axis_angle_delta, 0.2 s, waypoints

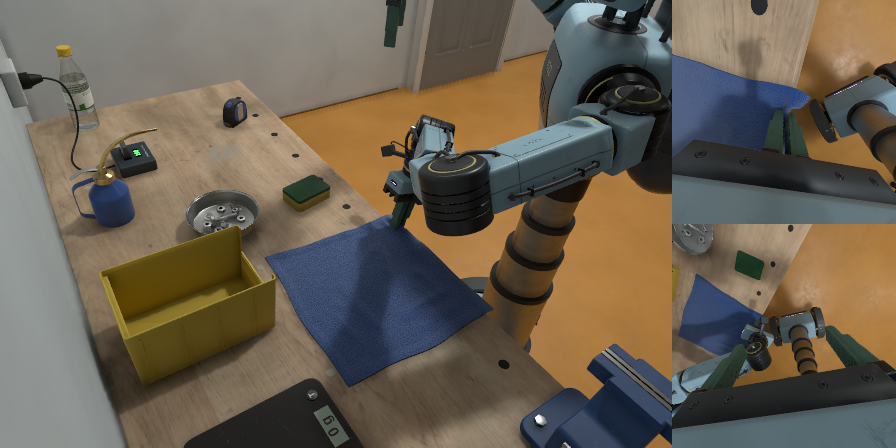R 418 48 1253, 0 0 -100, 0 -100 0, 110. L 348 185 895, 18 15 -97, -70 -67 -24, 5. Camera 330 1015 1582, 14 -75 -65, -97 -22 5

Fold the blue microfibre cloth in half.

right position: 0.0 0.0 0.0
left position: 0.0 0.1 -0.2; rotation: 0.55 0.83 0.10 0.2; gripper: 0.6
